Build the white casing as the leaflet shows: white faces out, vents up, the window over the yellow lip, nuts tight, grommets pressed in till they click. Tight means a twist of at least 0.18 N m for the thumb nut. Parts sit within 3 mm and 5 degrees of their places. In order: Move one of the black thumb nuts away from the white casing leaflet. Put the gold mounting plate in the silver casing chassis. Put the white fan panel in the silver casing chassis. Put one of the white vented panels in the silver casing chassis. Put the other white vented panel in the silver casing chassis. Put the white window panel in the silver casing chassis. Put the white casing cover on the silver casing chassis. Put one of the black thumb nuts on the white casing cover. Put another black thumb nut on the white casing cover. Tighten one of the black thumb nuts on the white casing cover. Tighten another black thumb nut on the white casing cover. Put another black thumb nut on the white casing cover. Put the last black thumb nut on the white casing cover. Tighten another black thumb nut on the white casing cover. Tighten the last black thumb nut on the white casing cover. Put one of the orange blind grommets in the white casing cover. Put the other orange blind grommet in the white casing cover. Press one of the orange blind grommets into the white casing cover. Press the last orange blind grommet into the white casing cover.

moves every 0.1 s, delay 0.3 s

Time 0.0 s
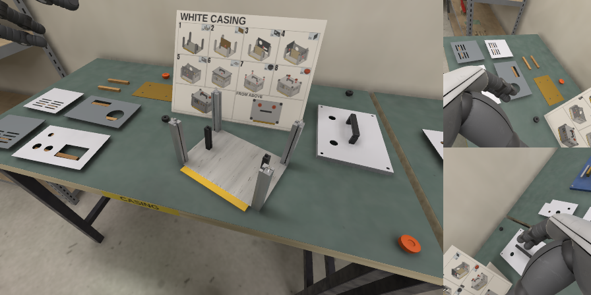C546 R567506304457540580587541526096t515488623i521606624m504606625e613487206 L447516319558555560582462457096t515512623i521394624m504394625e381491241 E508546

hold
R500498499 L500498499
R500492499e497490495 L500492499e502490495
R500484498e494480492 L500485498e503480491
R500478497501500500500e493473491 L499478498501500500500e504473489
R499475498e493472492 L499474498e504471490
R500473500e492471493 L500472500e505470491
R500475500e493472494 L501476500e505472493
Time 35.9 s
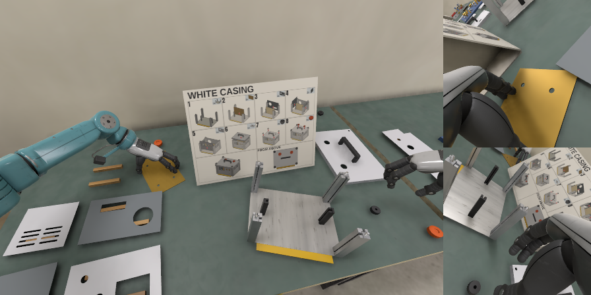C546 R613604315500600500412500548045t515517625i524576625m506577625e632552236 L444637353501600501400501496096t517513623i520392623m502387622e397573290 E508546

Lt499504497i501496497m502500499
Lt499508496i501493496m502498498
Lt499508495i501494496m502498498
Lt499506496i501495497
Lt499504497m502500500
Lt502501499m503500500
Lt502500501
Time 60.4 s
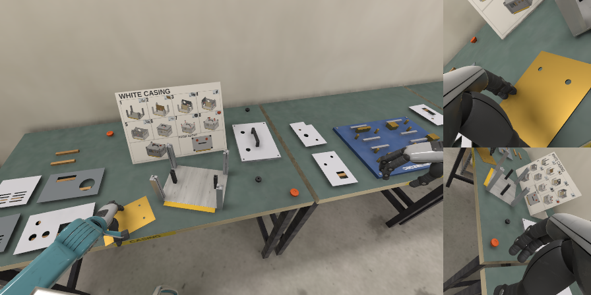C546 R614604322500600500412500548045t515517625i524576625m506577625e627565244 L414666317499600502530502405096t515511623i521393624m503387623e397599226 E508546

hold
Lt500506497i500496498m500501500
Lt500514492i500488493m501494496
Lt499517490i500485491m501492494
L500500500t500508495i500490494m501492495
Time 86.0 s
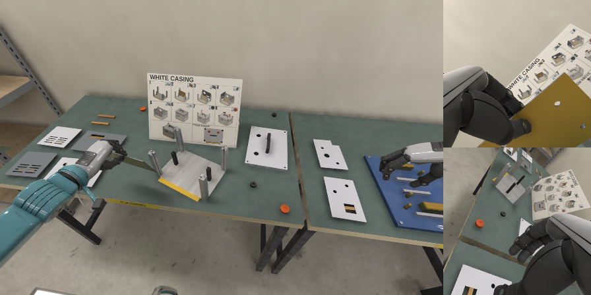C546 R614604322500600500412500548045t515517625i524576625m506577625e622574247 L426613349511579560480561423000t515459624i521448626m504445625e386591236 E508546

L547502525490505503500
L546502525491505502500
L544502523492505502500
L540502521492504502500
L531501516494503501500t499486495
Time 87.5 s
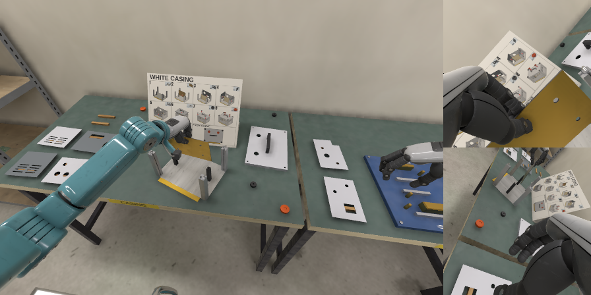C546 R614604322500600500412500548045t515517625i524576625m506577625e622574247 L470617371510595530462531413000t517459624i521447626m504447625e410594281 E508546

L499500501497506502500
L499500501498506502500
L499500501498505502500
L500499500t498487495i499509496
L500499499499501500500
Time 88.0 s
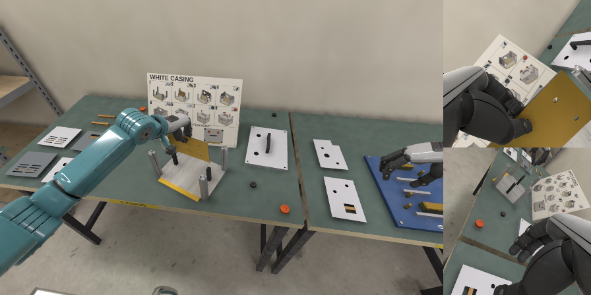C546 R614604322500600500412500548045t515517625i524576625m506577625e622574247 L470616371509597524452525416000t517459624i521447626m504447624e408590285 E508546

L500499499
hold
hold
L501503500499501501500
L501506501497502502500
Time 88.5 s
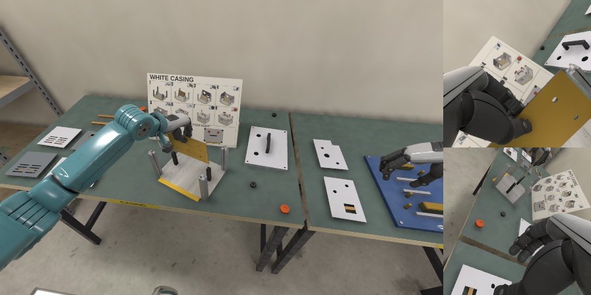C546 R614604322500600500412500548045t515517625i524576625m506577625e622574247 L469616371508597521447522418000t516459624i521447626m504447624e408589286 E508546

L501506501497502502500
L501504500498502501500t497487495m501506497
L501503500499501501500
L500500500
hold
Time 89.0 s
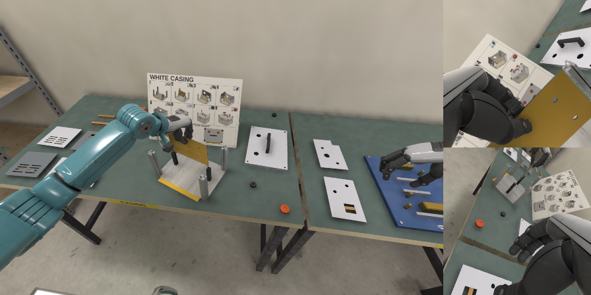C546 R614604322500600500412500548045t515517625i524576625m506577625e622574247 L470618372507598518445519418000t516459624i521447626m504447624e409588287 E508546

hold
L500499500497499501500
L501499500495499501500
L501499500
hold
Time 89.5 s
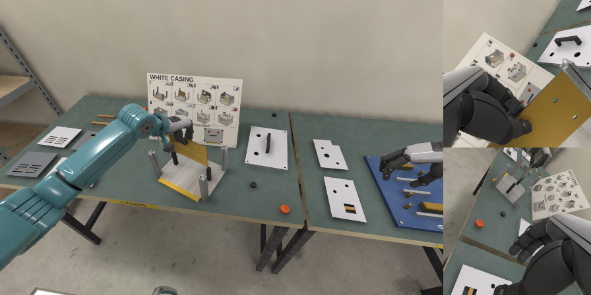C546 R614604322500600500412500548045t515517625i524576625m506577625e622574247 L470619372506598517444518419000t516459624i521447626m504448624e409588288 E508546

hold
hold
L500502500500500501500
L501506500
L501507500t497488495i499508497m500506496
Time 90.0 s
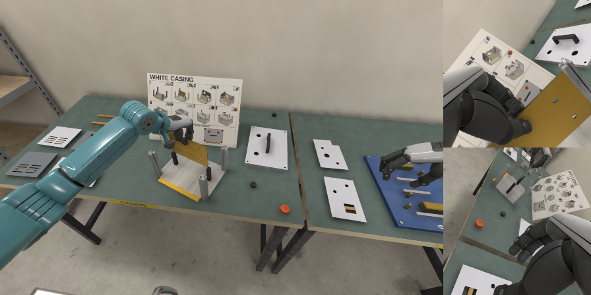C546 R614604322500600500412500548045t515517625i524576625m506577625e622574247 L470619372505599513445513418000t516459624i521447626m504448624e410587289 E508546

L500506500
L500505500
L500504500
L500502500
hold
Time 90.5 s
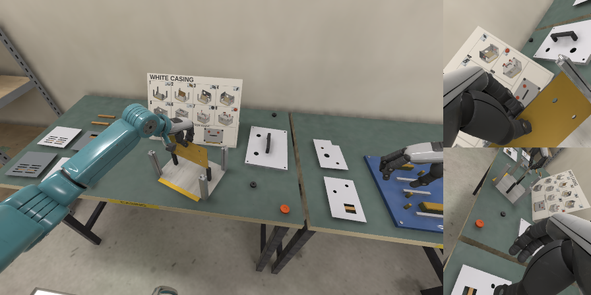C546 R614604322500600500412500548045t515517625i524576625m506577625e622574247 L470622372504599513445513418000t515459624i520447626m504448624e411588289 E508546

hold
hold
L500510500
L500520500
L500526499
L500525500500500500500t496488495i500508497
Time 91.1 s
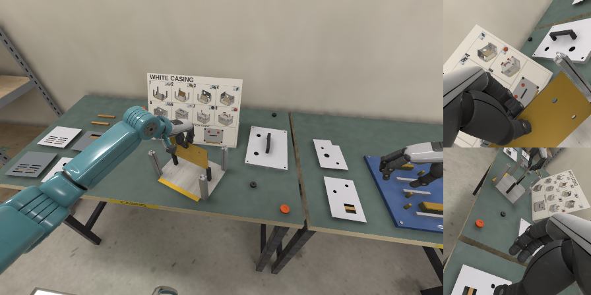C546 R614604322500600500412500548045t515517625i524576625m506577625e622574247 L470624372504599513445513418000t515459624i520447626m503448623e411588289 E508546

L500521500
L499515499
L499511499
L500509500
L500506500
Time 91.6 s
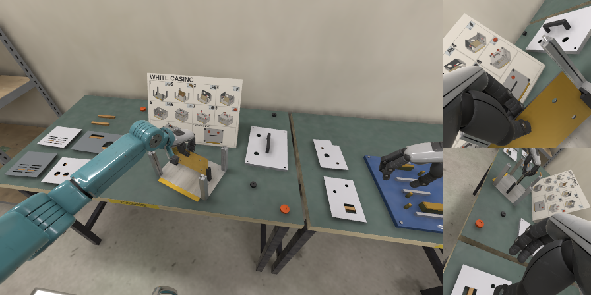C546 R614604322500600500412500548045t515517625i524576625m506577625e622574247 L470636372504599512445513418000t514459624i521447626m503448623e413592287 E508546

hold
hold
L500501500t499494498i500504499m501503498
Lt501500500i500501500m500501500
Lt500501500i500499500m500499500
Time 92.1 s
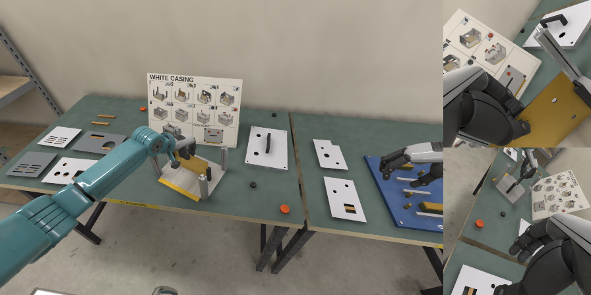C546 R614604322500600500412500548045t515517625i524576625m506577625e622574247 L470640372504599512445513418000t514460624i521446626m504447623e414593286 E508546

Lt500502500i500498500m500498500
Lt499502500i500498500m500498500
Lt500502500i500497500m500497500
Lt500507500i500492500m500493501
Lm500493501
Lt501505500
Lm500497501
Lt501501500
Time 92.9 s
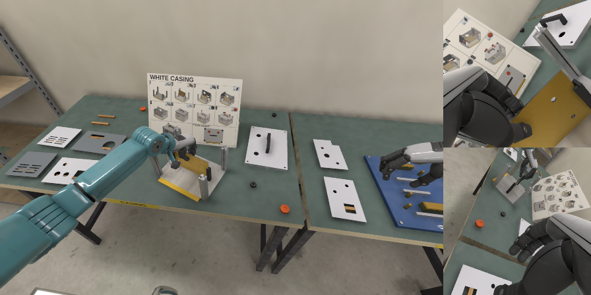C546 R614604322500600500412500548045t515517625i524576625m506577625e622574247 L470640372504599512445513418006t514464624i521442626m504443624e414593286 E508546

hold
hold
Li500500499
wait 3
Rt504502500i500504500
Rt528515498i501519499m501512503
Rt548538486i502542491m500539501
Rt548557469i503557476m499561488
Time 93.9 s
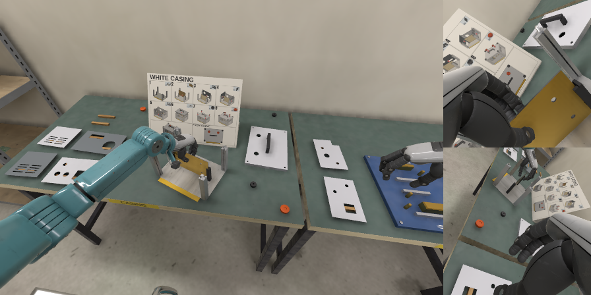C546 R614604322500600500412500548045t515517625i524576625m506577625e622574247 L470640372504599512445513418017t515469624i521437625m504437625e414593286 E508546

Rt521566456i502545474m498559476
Rt494553461i501522484m498536478
Rt485531477i500507493m499515487
Rt492510493i498497503m500503497
Rt497494506i493478518m499478515
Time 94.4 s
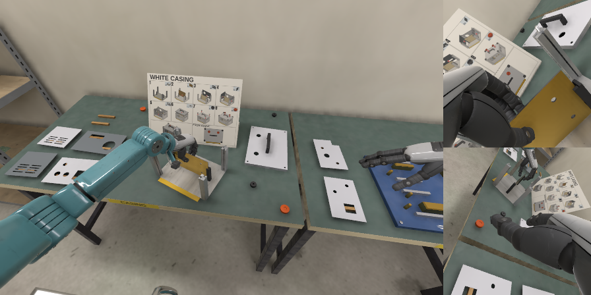C546 R614604322500600500412500548043t573583589i527638603m505644612e622574247 L470640372504599512445513418017t515469624i521437625m504437625e414593286 E508546

Rt493479513i490447526m499430519
Rt481465512i493424518m501401486
Rt470456501i497433506m502421457
Rt472462495m503463456
Rt481478494i501484496m501492479
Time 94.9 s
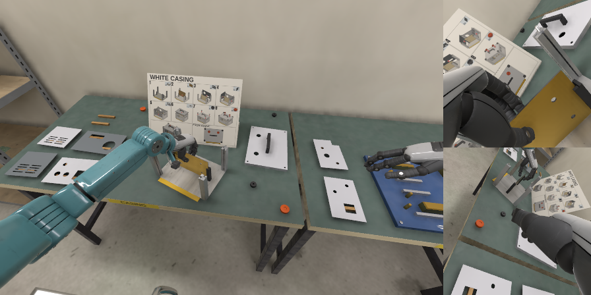C546 R614604322500600500412500548000t555589586i518604625m503602626e622574247 L470640372504599512445513418017t515469624i521437625m504437625e414593286 E508546

Rt490490495i501495499
Rm500500495
Rt497497498i500497499 L500493500t500507500i500494500m500494500
Ri500498500 L500481500
L500467500
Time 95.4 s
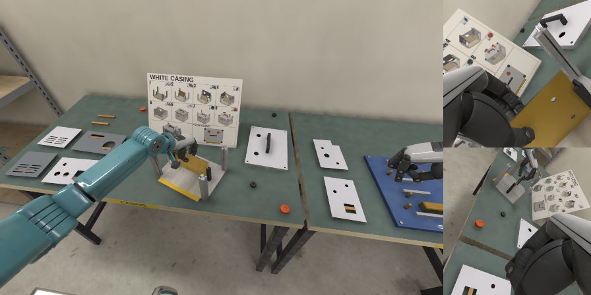C546 R614604322500600500412500548000t523546582i517549625m506543579e622574247 L470640372504599512445513418017t515469624i521437625m504437625e414593286 E508546

L500457500
L500450500
L500447500499501500500
L500447500t500501500i500499500m501499500
L500447500
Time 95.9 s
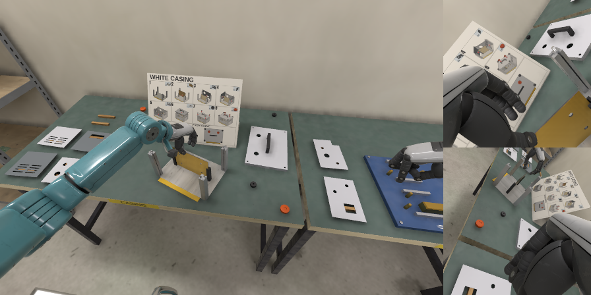C546 R614604322500600500412500548000t521544581i517546624m506544575e622574247 L470625372504599513445513418029t515476624i521431625m504431625e412590288 E508546

R497499502 L502447499501499500500m500499500
R491497506502501501500 L507447496503498499500
R481494512503503503500 L514451491505497497500
R470491518505504505500 L522457485508496496500
R463488523507505506500 L528466481511495495500
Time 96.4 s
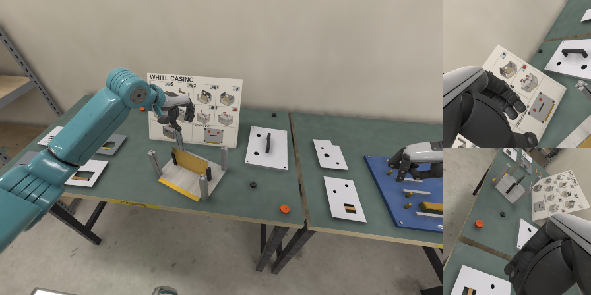C546 R613604322500600501412500548000t521544581i517546624m506544575e622574247 L470597371504599513445514418031t515476624i521430625m504430625e410581295 E508546

R459487526507506507500 L531476480512495495500
R458486527507506507500 L532484479512495495500
R457486527508506507500 L533489479513494494500
R457486527508506507500 L533491479513494494500e519514497
R457487526508506507500 L533492479513495495500
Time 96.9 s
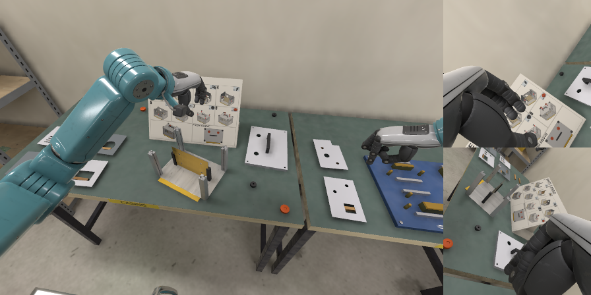C546 R596598334491599511418486555000t521544581i517546624m506544575e618578251 L484578363510594531454532417031t515476624i521430625m504430625e414580298 E508546

R457487526508506507500 L532492480513495495500
R457487527508506507500 L532493480513494494500
R457486527508506507500 L533492479513494494500
R458486527508506506500 L533492479512494495500
R457487526507506506500 L532492480513494495500
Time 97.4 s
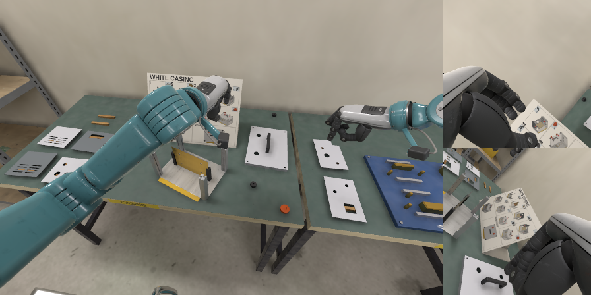C546 R572591349481595526427469560000t521544581i517546624m506544575e608583259 L501572353515583554467556424031t515476624i521430625m504430625e425587296 E508546

R457487526508506507500 L532493480513494494500e531507493
R458488526508506507500 L532493480513494494500
R461489525507506506500 L530492481512495495500
R467490521506505505500 L526494484510496496500
R476493515505504504500 L519495488507497497500
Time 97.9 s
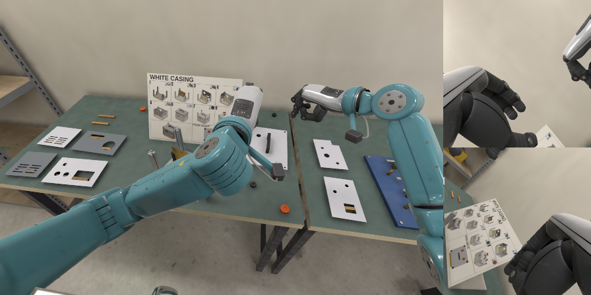C546 R549584363474587541438452562000t521544581i517546624m506544575e595587269 L518568343516566573482575436031t515476624i521430625m504430625e442594292 E508546

R486496509 L511497493505498498500
R494498503
hold
hold
L500500500
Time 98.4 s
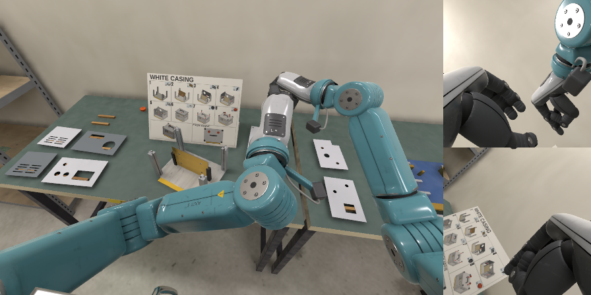C546 R536579372471582549446444562000t521544581i517546624m506544575e584588275 L529564337515554583490584447031t515476624i521430625m504430625e455595288 E508546

B500501500
B501505500
B502512500
B503519500
B503525500
B504530500
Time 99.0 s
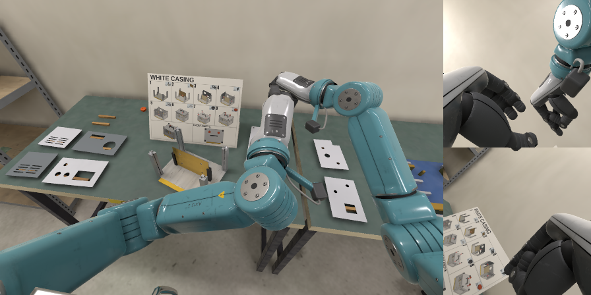C546 R536579372471582549446443562000t521544581i517546624m506544575e584588275 L529565337515554583490584447031t515476624i521430625m504430625e455595288 E508546

B505536500
B506542501
B506547501
R498500501 B507551500
B507555500
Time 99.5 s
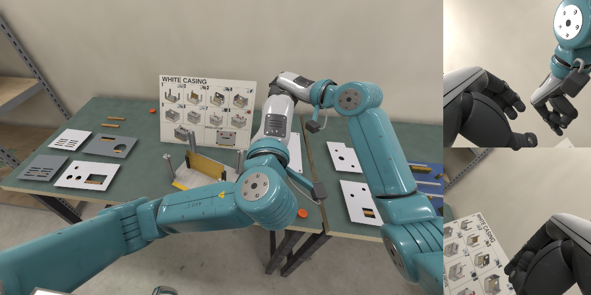C546 R536579372471582549446443562000t521544581i517546624m506544575e585588275 L529565337515554583490584447031t515476624i521430625m504430625e456595288 E508546

B508559501
B508562501
B509566500
B509568500
B509570501
